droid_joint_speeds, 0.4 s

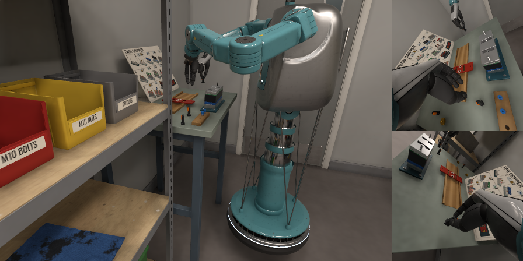R joints 105 75 -119 106 109 -38 -36, 450 -329 949, 0 -1 -100, 61 80 -1, 0, tips 15 37 124, 16 60 125, 7 45 63. L joints 68 50 -62 113 81 -66 -10, 455 147 1004, 0 2 -100, -42 91 2, 21, tips 15 -29 125, 23 -64 126, 6 -65 126. Torso joints 339. Base. Camera 294 1220 1210, 11 -92 -37, -99 -13 3

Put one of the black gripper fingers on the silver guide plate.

[0.22, 0.03, 0.04, 0.34, -0.14, -0.19, 0.25, 1.00, 0.000, 0.000, 0.000, 0.000, 0.000, 0.000, 0.000, 0.000, 0.000, -0.01, 0.00, -0.01, -0.01, -0.01, 0.01, -0.01, 0.78, 0.000, 0.000, 0.000, 0.000, 0.000, 0.000, 0.000, 0.000, 0.000, 0.004, 0.000, 0.000, 0.000]
